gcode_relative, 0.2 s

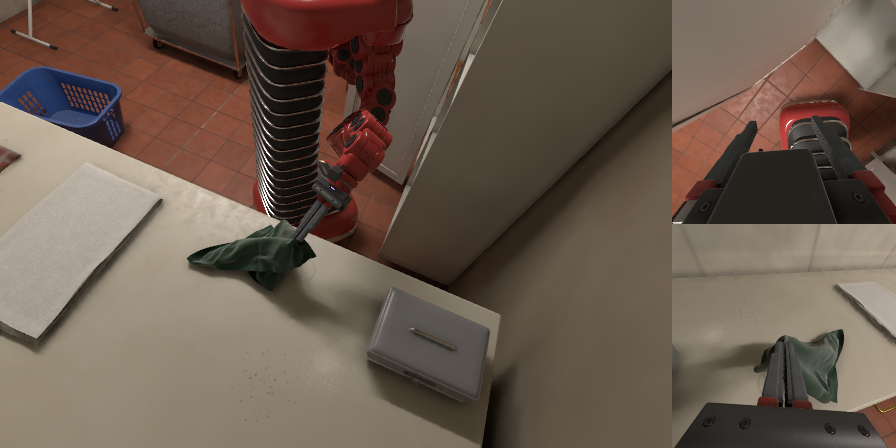R -298 -663 1054, -76 -38 -52, -45 90 -1, 2. L 407 169 697, 0 0 -100, 0 -100 0, 80. Camera -451 -1032 1750, 29 45 -84, 92 -38 12

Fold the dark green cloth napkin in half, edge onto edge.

T1 G91 G1 X17.0 Y-2.5 Z28.2 A-2.2 B3.4 C3.7 S2.9
